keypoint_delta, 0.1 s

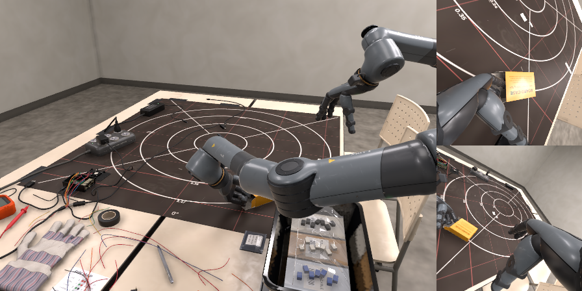R 339 344 904, 0 100 0, -45 0 89, 96, tips 17 -13 122, 29 106 123, 6 107 125, -18 107 121. L 120 566 869, 95 32 -7, 21 -77 -60, 71, tips 17 13 122, 29 -105 124, 6 -44 75, -13 -41 67. Camera 619, 0 42 91, 100 0 0

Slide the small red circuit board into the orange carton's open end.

R500500500 L486492492501498497499504503t500500500i500499500m500500500r500500500
